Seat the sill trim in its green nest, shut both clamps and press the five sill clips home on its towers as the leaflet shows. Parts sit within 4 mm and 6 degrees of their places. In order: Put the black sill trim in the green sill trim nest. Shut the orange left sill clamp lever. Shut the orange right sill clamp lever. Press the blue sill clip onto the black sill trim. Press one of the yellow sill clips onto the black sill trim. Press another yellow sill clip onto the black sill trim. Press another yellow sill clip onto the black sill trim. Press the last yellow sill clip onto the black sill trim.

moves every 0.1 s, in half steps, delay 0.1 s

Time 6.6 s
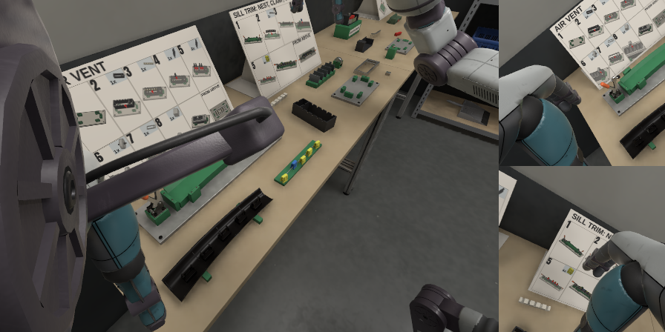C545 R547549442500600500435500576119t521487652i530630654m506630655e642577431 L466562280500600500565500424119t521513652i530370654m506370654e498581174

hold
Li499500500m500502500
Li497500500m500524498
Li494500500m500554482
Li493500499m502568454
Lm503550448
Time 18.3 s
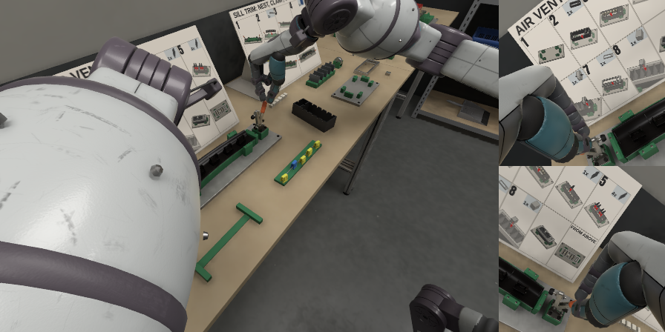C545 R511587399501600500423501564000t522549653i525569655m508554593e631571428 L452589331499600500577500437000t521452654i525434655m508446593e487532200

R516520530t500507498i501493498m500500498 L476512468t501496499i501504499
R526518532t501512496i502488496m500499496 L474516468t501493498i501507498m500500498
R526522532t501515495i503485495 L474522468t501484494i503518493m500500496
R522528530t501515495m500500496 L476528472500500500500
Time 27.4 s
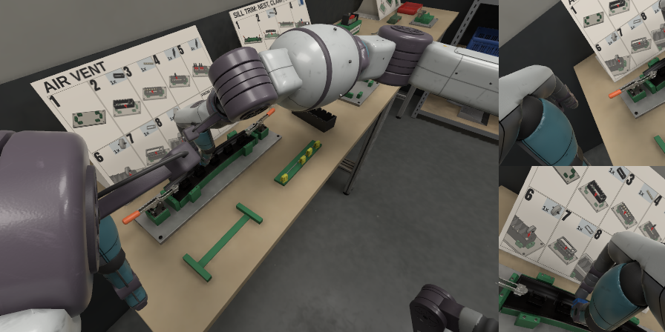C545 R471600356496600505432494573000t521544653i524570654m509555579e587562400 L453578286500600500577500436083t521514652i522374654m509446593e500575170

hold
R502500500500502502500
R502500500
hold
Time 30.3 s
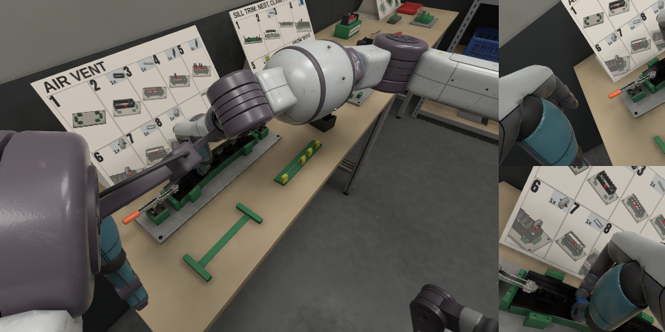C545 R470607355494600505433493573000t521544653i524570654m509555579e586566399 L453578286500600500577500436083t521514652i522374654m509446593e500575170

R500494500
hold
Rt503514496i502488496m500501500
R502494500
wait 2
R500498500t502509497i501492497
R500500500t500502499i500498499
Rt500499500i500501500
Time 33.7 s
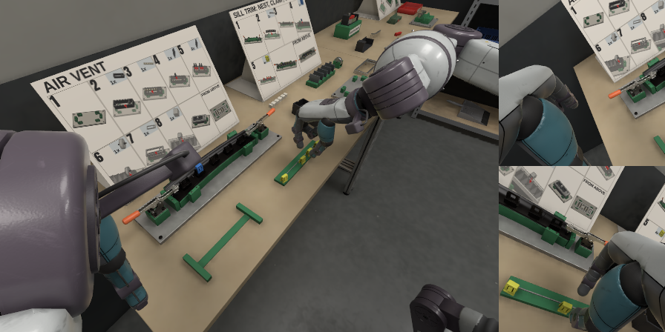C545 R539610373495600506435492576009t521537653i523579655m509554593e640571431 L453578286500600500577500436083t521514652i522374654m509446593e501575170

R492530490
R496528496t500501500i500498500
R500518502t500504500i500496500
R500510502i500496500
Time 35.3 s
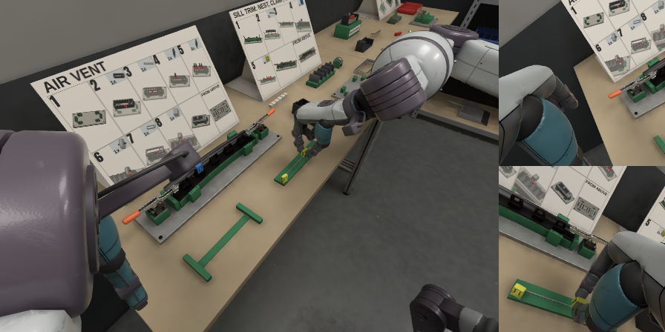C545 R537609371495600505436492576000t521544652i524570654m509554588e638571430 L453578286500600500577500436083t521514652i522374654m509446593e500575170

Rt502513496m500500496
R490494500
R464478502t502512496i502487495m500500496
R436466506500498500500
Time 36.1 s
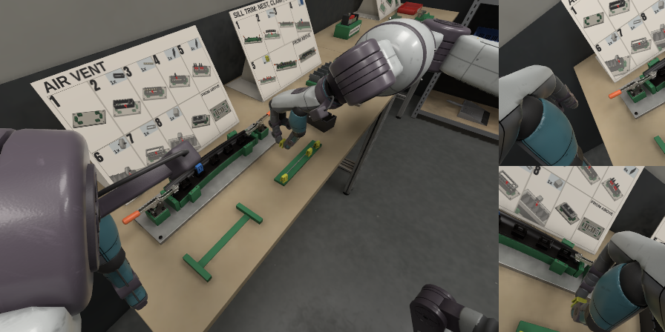C545 R520602373495600505435493576000t521544653i524570654m509554580e626566426 L453578286500600500577500436083t521514652i522374654m509446593e500575170

R392488509e436492466
R400496509502498504500e440496468
R418508507502498504500e454502474
R438514504
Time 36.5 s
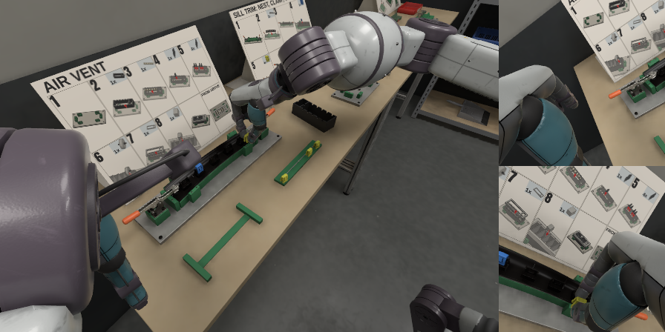C545 R497599375495600505433493574000t521544653i524570655m509555579e612564419 L453578286500600500577500436083t521514652i522374654m509446593e500575170

R458514504500498504500
R474516502
R488508502
hold
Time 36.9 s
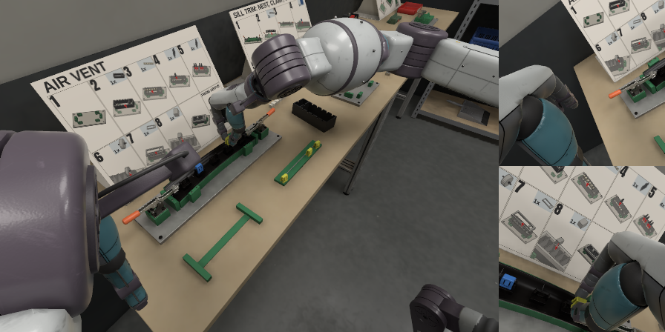C545 R487602376494600505433493574000t521544653i524570655m509555579e606565415 L453578286500600500577500436083t521514652i522374654m509446593e500575170

hold
hold
hold
hold
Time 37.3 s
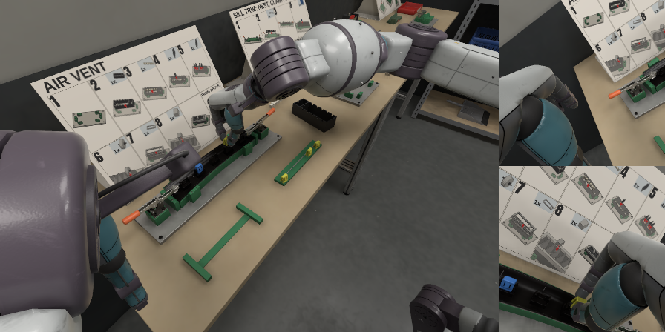C545 R487602376494600505433492574000t521544653i524570655m509555579e606565415 L453578286500600500577500436083t521514652i522374654m509446593e500575170

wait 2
R500502500
R502504500
R502506500
R500508500
R500510500
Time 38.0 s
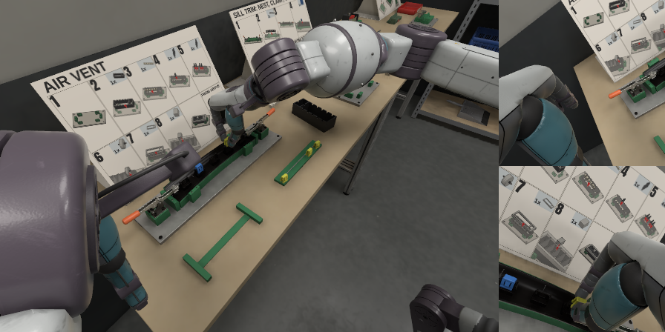C545 R487603376494600505433492574000t521544653i524570655m509555579e606566415 L453578286500600500577500436083t521514652i522374654m509446593e500575170

R500510500
hold
hold
hold
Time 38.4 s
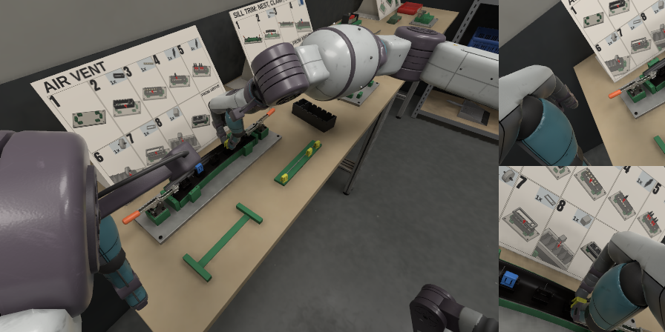C545 R487605376494600505433492574000t521544653i524570655m509555579e606567415 L453578286500600500577500436083t521514652i522374654m509446593e500575170

R500506500
R500510500
R500514502
R500514502
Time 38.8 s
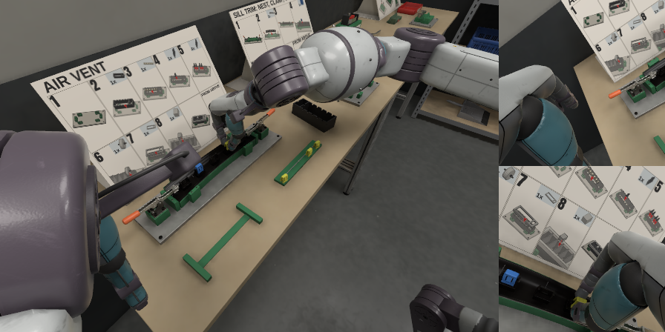C545 R487606376494600505433492574000t521544653i524570655m509555579e606568415 L453578286500600500577500436083t521514652i522374654m509446593e500575170

R500512500
R500512500
hold
hold
R500504502
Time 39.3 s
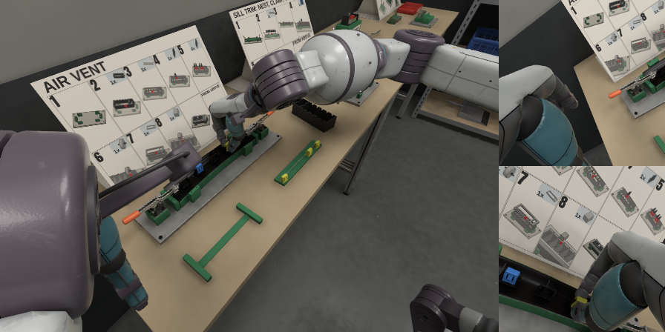C545 R487607376493600505433492573000t521544653i524570655m509555579e606569415 L453578286500600500577500436083t521514652i522374654m509446593e500575170

R500500502e500490500
R500496502
R500492502
hold
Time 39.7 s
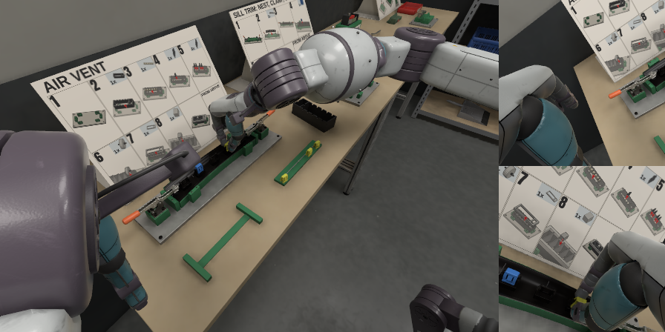C545 R487607376494600505433492573000t521544653i524570655m509555579e606567415 L453578286500600500577500436083t521514652i522374654m509446593e500575170

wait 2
R500496500t502510497i501492497m500501500
R500498500t500503499i500498499m500501500
Rt500499500i500501500m500499500
R500494500m500499500
R500480500t500499500i500501500
R506470500i500501500
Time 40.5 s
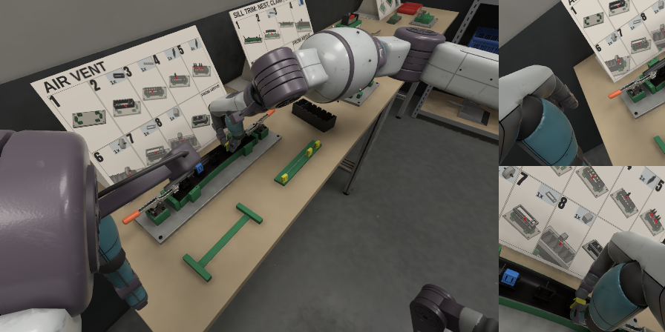C545 R487606376494600505433492574001t521541653i524571655m509555579e606567415 L453578286500600500577500436083t521514652i522374654m509446593e500575170

R528472504500502500500t500497500i499504500m500500501
R554484510t500495500i499507500m500498504e538490524
R582490515500504500500t500496500m500499508e558492536
R598490519500506498500m500500506e570496540
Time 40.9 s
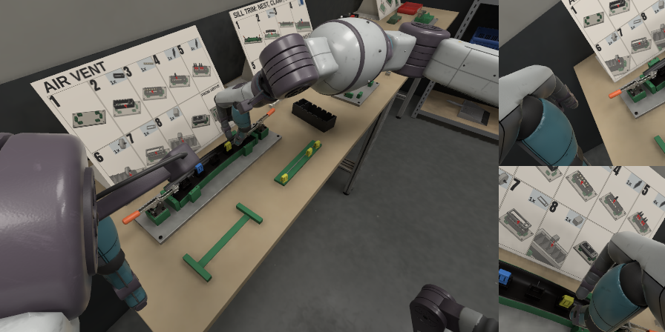C545 R492601377493600505433492574005t521539653i524575655m509554580e610565418 L453578286500600500577500436083t521514652i522374654m509446593e501575170

R604496521500508498500i500502500m500500504e576502537
R602500523500506498500m499502505e580502535
R602508521500506498500e582506533
R602514521500506496500m500502504e582510531
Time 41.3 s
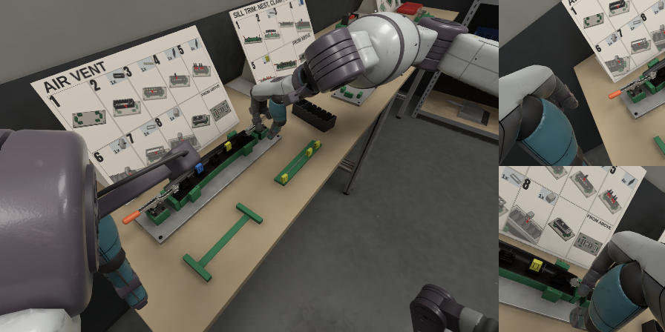C545 R514600381493600506437491577009t521537653i524579655m509554587e626565426 L453578286500600500577500436083t521514652i522374654m509446593e501575170

R604518521500506496500m500500503e584510527
R606524521500506496500e588514523
R598526517500508498500e586516519
R588530515498506498500m500499501e578516513
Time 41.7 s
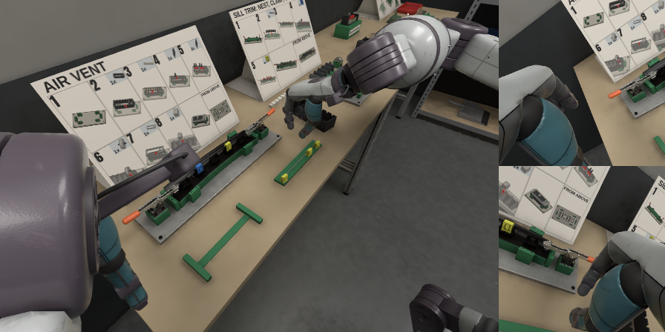C545 R536603386494600507440491580010t521537653i524579655m508555592e645568432 L453578286500600500577500436083t521514652i522374654m509446593e500575170

R568530514498504496500e562514510
R546526512500504496500m500500501e544512506
R522514506
hold
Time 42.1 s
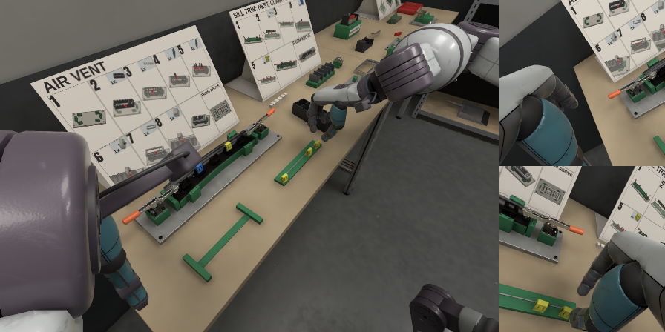C545 R551609389494600506443492582009t521537653i524579655m508554593e659571435 L453578286500600500577500436083t521514652i522374654m509446593e500575170

hold
hold
hold
R494508492
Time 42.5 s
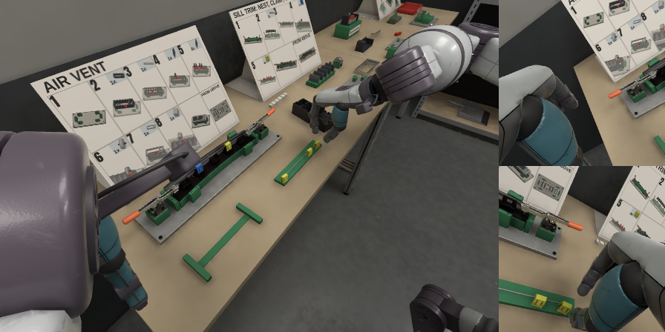C545 R552610389495600507444492582009t521537653i524579655m508554593e660571435 L453578286500600500577500436083t521514652i522374654m509446593e500575170

R486518484
R488524486498502500500
R494526492t500501500i500499500
R500520498500500500500t500504500i500496500
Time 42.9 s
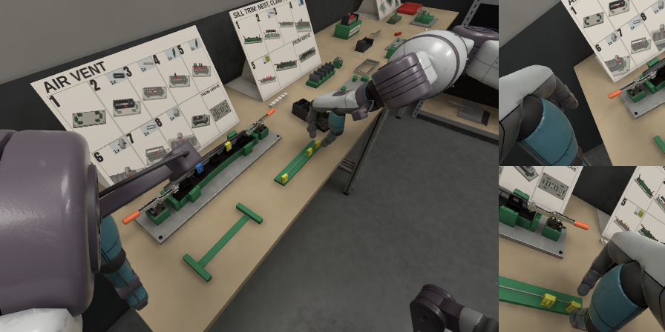C545 R550613387495600506444492583009t521537653i524579655m508554593e656573434 L453578286500600500577500436083t521514652i522374654m509446593e500575170

R500512500
R500506500t500504500i500495500
Rt500504500i500495500
Ri501495500
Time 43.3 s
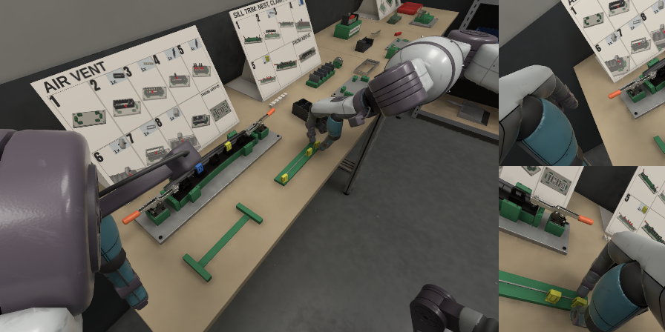C545 R549616386495600506444492583004t521541653i524575655m508554593e656575434 L453578286500600500577500436083t521514652i522374654m509446593e500575170

R500498502t500504500i501495500
R500492502t500501499i500498499
R500484500t501506498i501493498m500500497
R500470500t502512496i502489496m500499496e498478502
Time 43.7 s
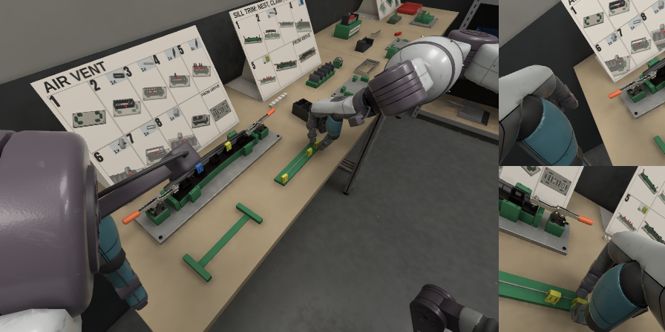C545 R549615387495600506444492583000t521543653i524572655m508554593e656575434 L453578286500600500577500436083t521514652i522374654m509446593e500575170

R500460500t501514496i502487496e496472502
R500470500m500500496e498480502
Rm500500496
Ri502487495m500500496
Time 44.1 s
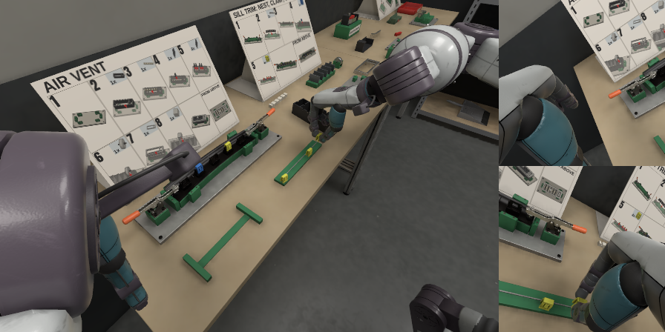C545 R550609387495600506444492583000t521544653i524571655m508554589e656571434 L453578286500600500577500436083t521514652i522374654m509446593e500575170

Rt502513496m500500496
hold
R494496498m500500496
R476482498500498500500
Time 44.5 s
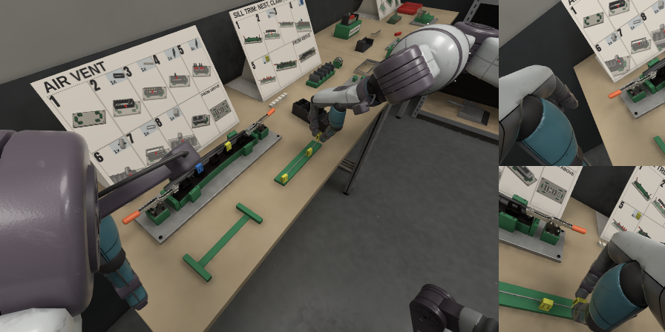C545 R549609387495600506444492583000t521544653i524570655m508554584e656571434 L453578286500600500577500436083t521514652i522374654m509446593e500575170

R452468498500494500500m500500496
R428462496500494500500
R414464497500494500500e432476486
R408468497500492500500m500502499e430476482
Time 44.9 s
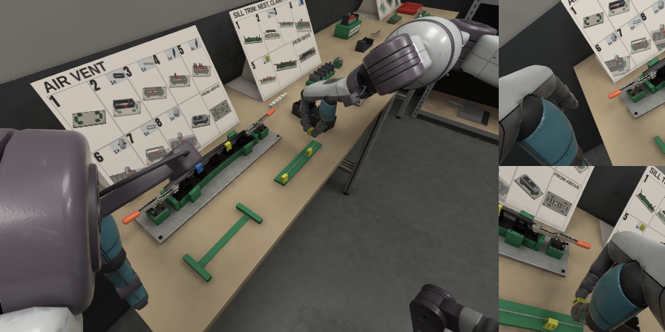C545 R540603386495600506442493581000t521544653i524570655m509554580e648568433 L453578286500600500577500436083t521514652i522374654m509446593e500575170

R406474497500492502500e432482480
R404484497500492502500e432490478
R402492497502492502500e432494476
R402500495502492502500e432498472
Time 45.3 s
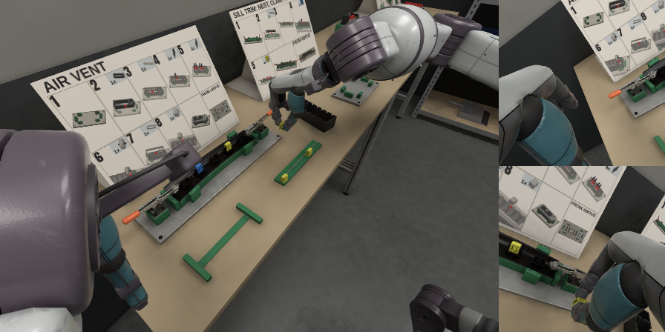C545 R520598385496600505437493577000t521544653i524570654m509556579e632564429 L453578286500600500577500436083t521514652i522374654m509446593e500575170

R408508495500494504500e438504472
R426516496500494504500e454508478
R446522500
R464520500500496502500
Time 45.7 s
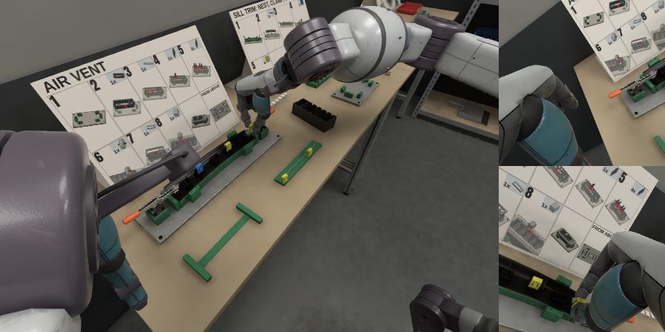C545 R501599384495600505433493574000t521544653i524570654m509556579e619564423 L453578286500600500577500436083t521514652i522374654m509446593e500575170

R476518498
R488510500
R496504500
hold
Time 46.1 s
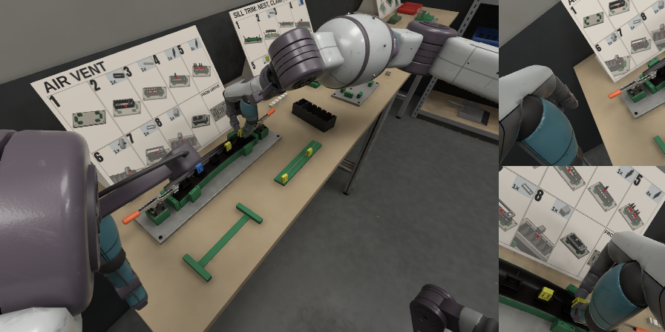C545 R495602384495600505432493573000t521544653i524570654m509556579e615566421 L453578286500600500577500436083t521514652i522374654m509446593e500575170

R500500500502500502500
R500500500
hold
hold
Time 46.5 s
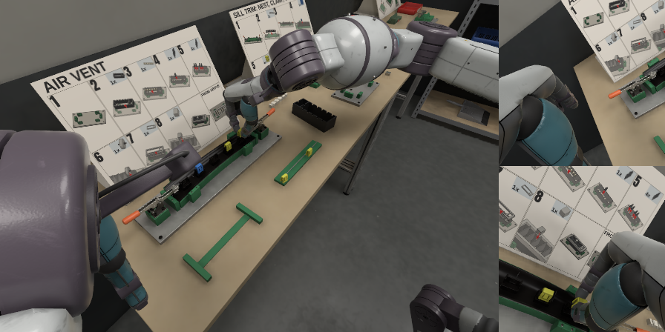C545 R495602384494600506432492573000t521544653i524570654m509556579e615566421 L453578286500600500577500436083t521514652i522374654m509446593e500575170

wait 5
R500502502
R500504502
R500506502
R500508500t503513496i502488496
R498510500
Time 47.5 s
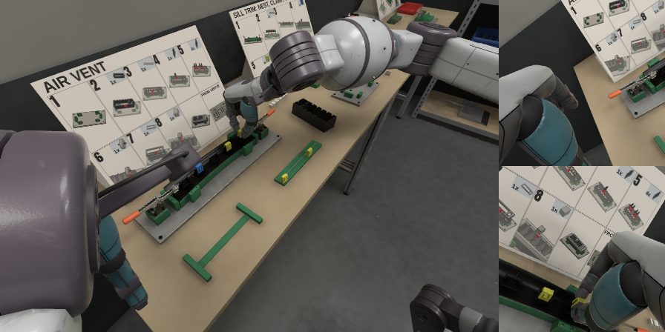C545 R495603384494600506432492573000t521544653i524570654m509556579e616566421 L453578286500600500577500436083t521514652i522374654m509446593e500575170

R498510500
R500506500
hold
hold
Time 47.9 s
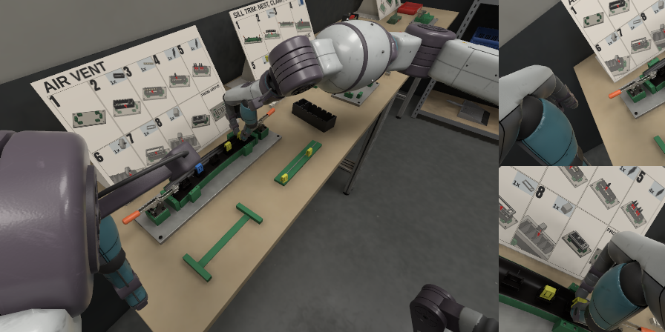C545 R495605384494600506432492573000t522544653i524571655m509556579e616567421 L453578286500600500577500436083t521514652i522374654m509446593e500575170

hold
R500504500
R500510500
R500514500
R498514502
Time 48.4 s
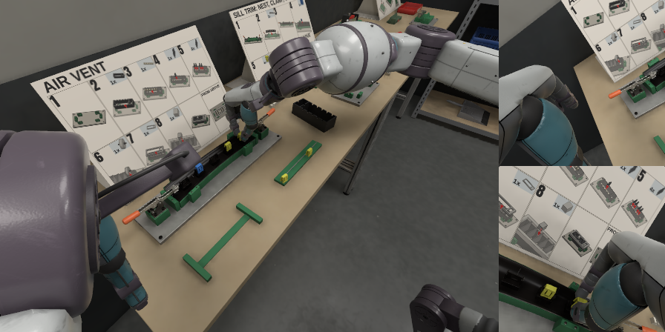C545 R495606384494600506432492573000t522544653i524571655m509556579e616568421 L453578286500600500577500436083t521514652i522374654m509446593e500575170

R498512502
R500512500
R500512502
R498510502
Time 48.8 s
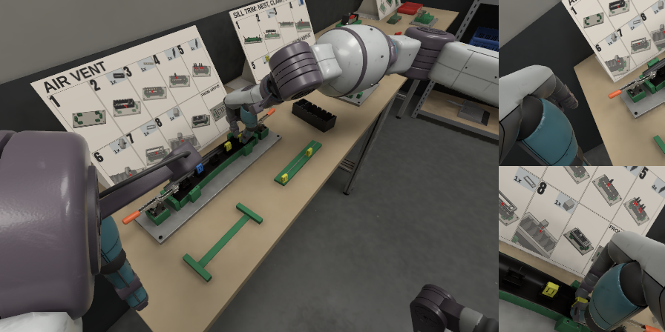C545 R495607384494600506432491573000t522545653i524571655m509556579e616569421 L454578286500600500577500436083t521514652i522374654m509446593e501575170

R500504502
R500500502e502492502
R498496502
R498492502
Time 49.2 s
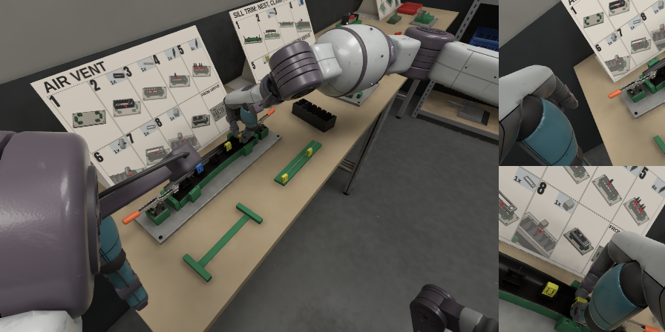C545 R495607384494600506432492573000t522544653i524571655m509556579e616569421 L453578286500600500577500436083t521514652i522374654m509446593e500575170

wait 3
R500496500t502510497i501491497
R500498500t501503499i501497499
Rt500499500i500501500
R500496502
R500480500t500499500i500501500
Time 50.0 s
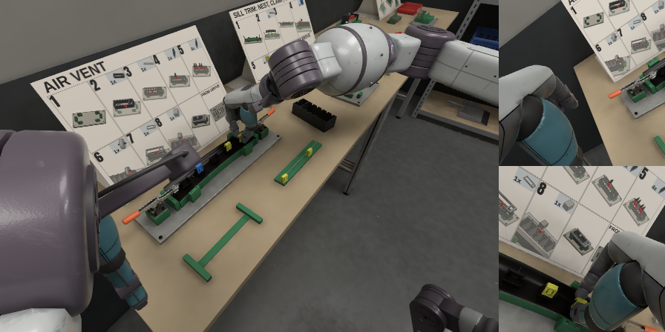C545 R495607384494600506432492573001t522543653i525571655m509556579e616568421 L453578286500600500577500436083t521514652i522374654m509446593e500575170

R504466500i500501500
R524464496t500497500i499503500
R552474494t500495500i499506500m500498504e532484516
R576482495500502500500i499506500m500499504e550488524
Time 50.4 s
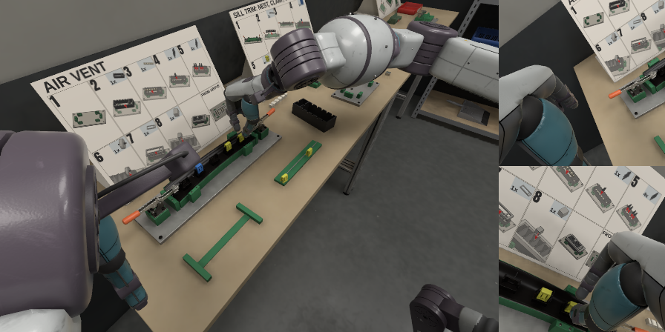C545 R497601384494600506432492573003t522541653i524573655m509556579e617566422 L453578286500600500577500436083t521514652i522374654m509446593e500575170

R590490495498504500500m500500507e560494528
R596500493498504498500m500500504
R598508493500504498500i500501500m500497506
R598516491500504498500m500498505
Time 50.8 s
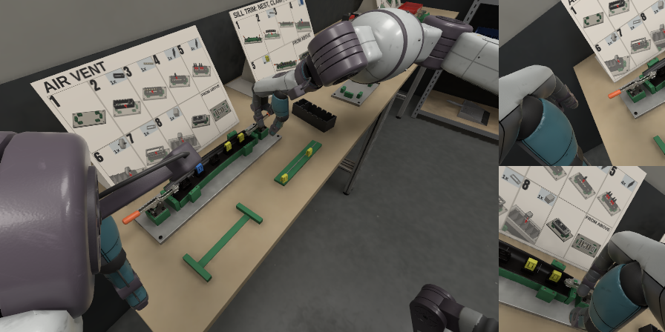C545 R515599383493600505434491574009t522537653i523579655m509555585e629565427 L453578286500600500577500436083t521514652i522374654m509446593e500575170

R596524491500504496500m500499505e564510520
R588532493500504496500e560512516
R578538493500504498500m500501502e556518514
R560540496m500501502e542520510
